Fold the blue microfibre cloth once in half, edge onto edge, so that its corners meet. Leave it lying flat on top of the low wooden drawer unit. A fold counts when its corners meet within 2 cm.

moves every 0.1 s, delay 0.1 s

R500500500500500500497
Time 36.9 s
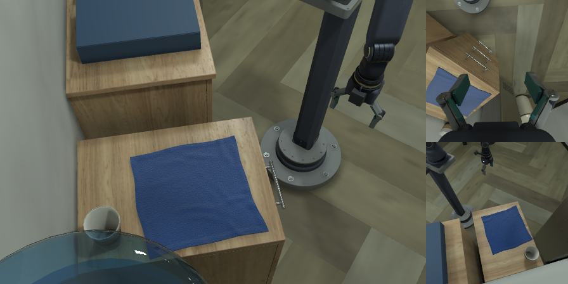C556 R587731425500600500582500443096e586602445

R491502500499500501500
R476504499498500501492
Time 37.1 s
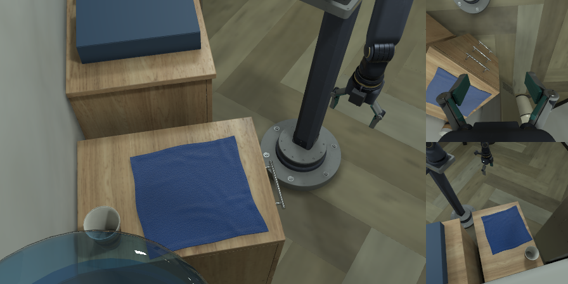C556 R587731425500600500582500443096e586602445

R462506498497500502500
R452508497496500503489
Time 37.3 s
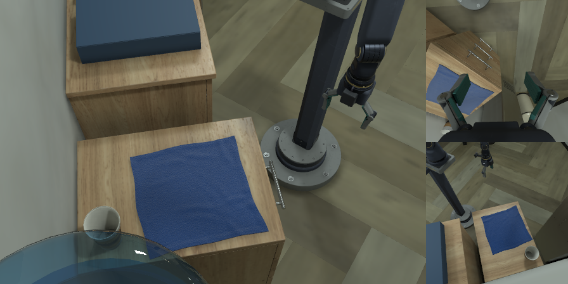C556 R580732425499600498582500442093e583603444

R448509497495500503500
R447509498495500503495
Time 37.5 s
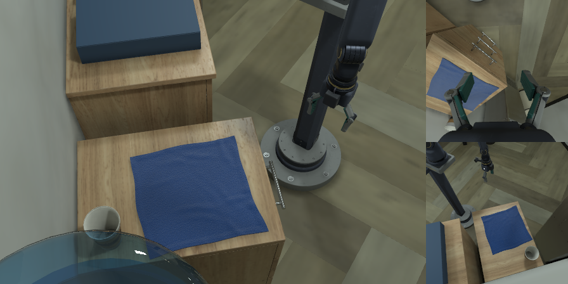C556 R569734424497600495582500443084e576604443

R447509497495499504500
R447509497495499504493
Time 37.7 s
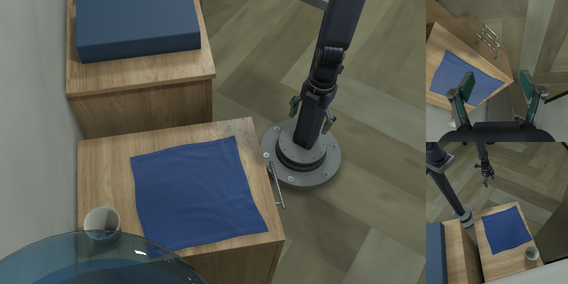C556 R560736424495600492582499443081e568606442

R447508498496500504500
R447508497496500504494
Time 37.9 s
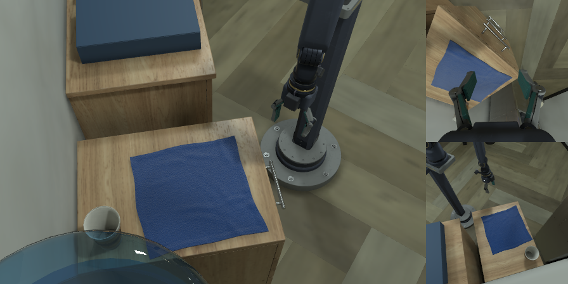C556 R549738423493599488582499443076e560608442

R447509497495500504500
R447509498495500503494
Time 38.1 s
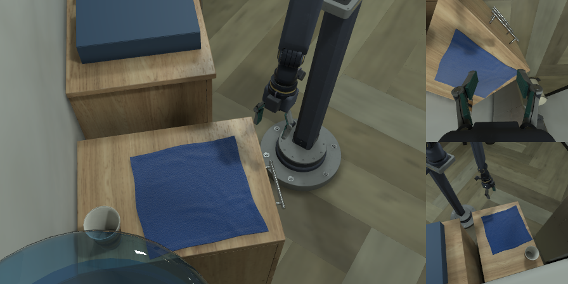C556 R534740423489598484583500444070e552611443

R447509497495500503500
R447508497495500504494
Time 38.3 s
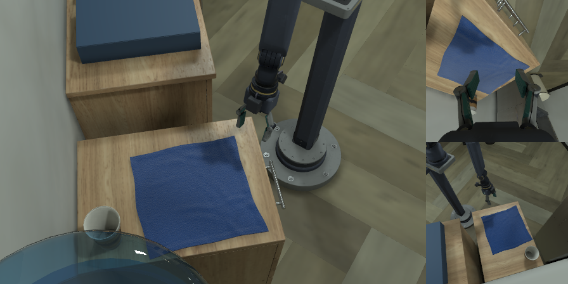C556 R522742422487597481583499444065e543614446

R447508498495500504500
R447509498495500504494
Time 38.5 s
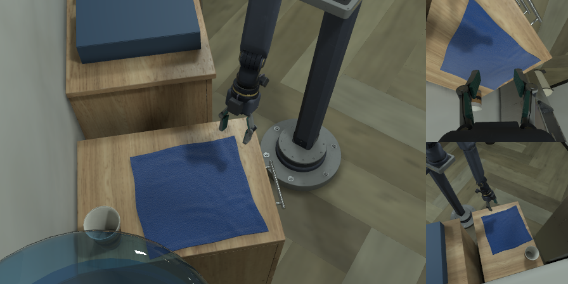C556 R510744421485596477583500444061e534617449

R447509497495500504500
R447508497495500503494
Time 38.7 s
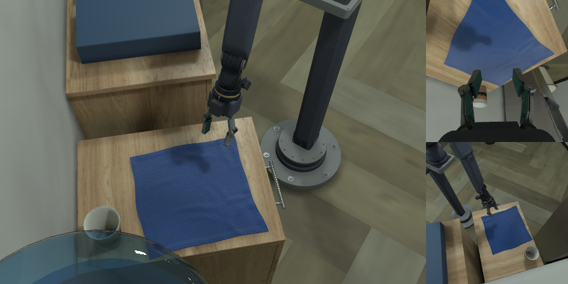C556 R498747421482595474583500444056e527621454

R448508497495500503500
R447509497495500504494
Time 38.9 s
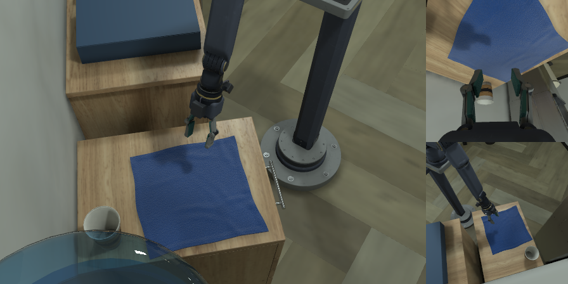C556 R487748420480593470583499444052e519626460

R448509497495500504500
R448508497495500503493
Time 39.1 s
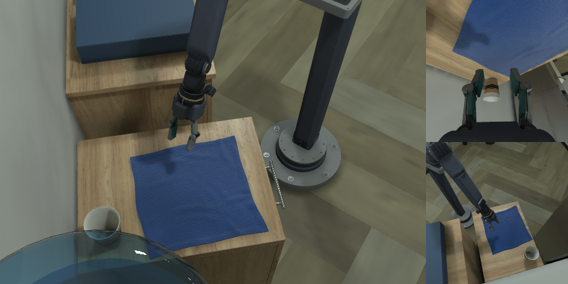C556 R475751420478592467583500444047e512632466

R448510496495499503500
R448513496494499504485
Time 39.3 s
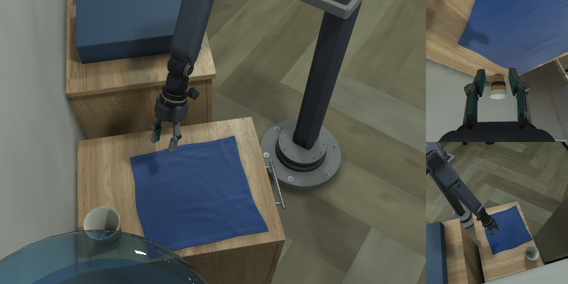C556 R463752419476590464583500444041e506639473

R455522497495500504500
R466533497497500503482
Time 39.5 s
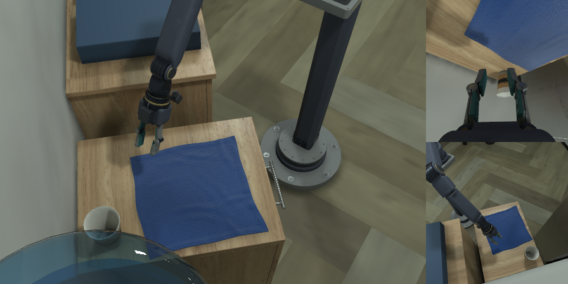C556 R452756418474588460583500445035e502650480

R480539498
R493538499
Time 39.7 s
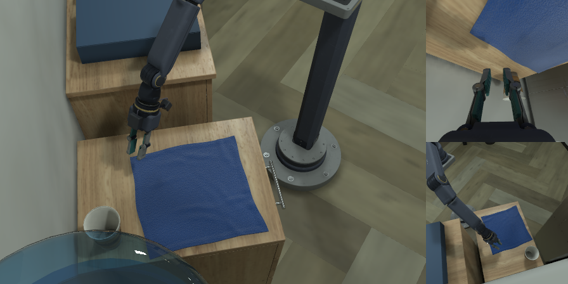C556 R445764418473587459583500445020e501663482

R500526498
R502511498
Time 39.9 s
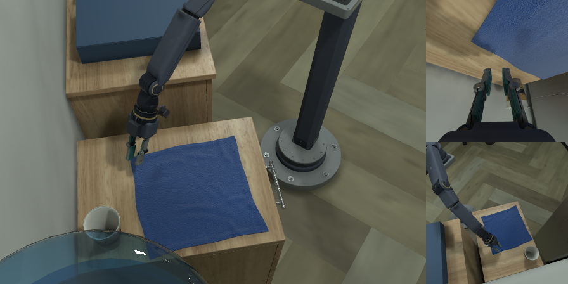C556 R444770419473587459583500445020e503674481

hold
hold
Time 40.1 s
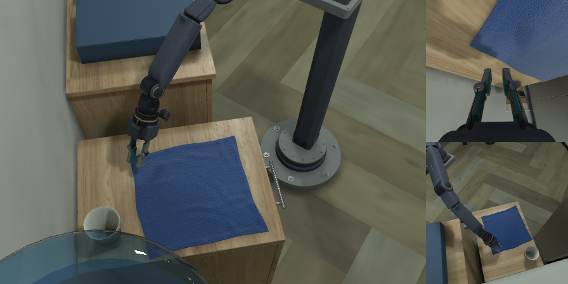C556 R444773418472587459583500445020e504677481

hold
R501500499
R501502499
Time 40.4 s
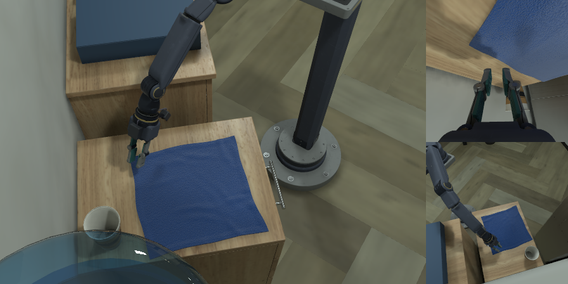C556 R445773418472587459583500445020e504677481

R500508500
R500515500
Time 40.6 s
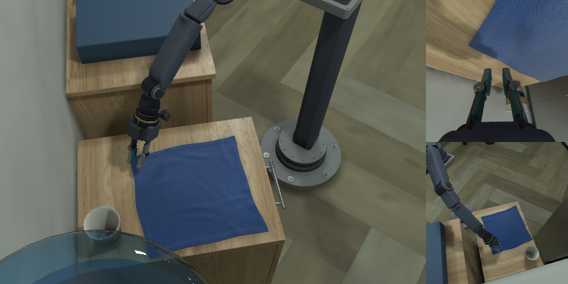C556 R445774418472587459583500445020e504677481

R501518500
R501517499
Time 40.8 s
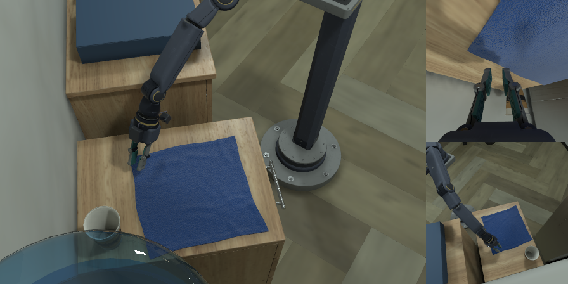C556 R445777418473587459583500445020e506681480

R501517499
R500515500500501500493
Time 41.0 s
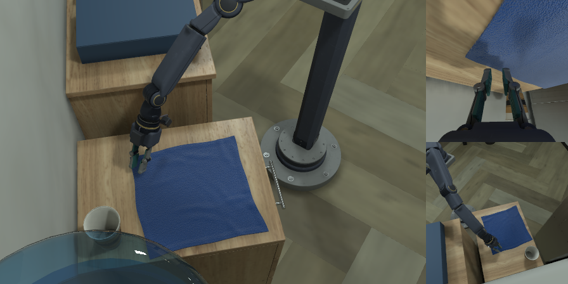C556 R445781418473587459584500445020e508686478

R501509500
R502503500500500500480
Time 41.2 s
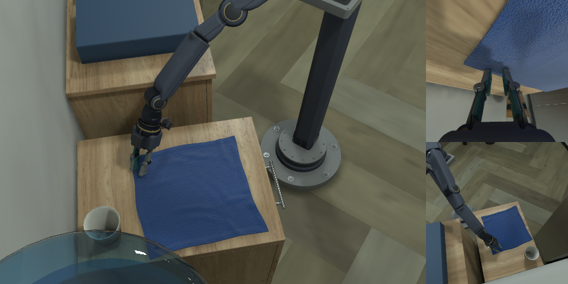C556 R445784418472587459583500444020e511692476

R502501499
R503501498500500500500
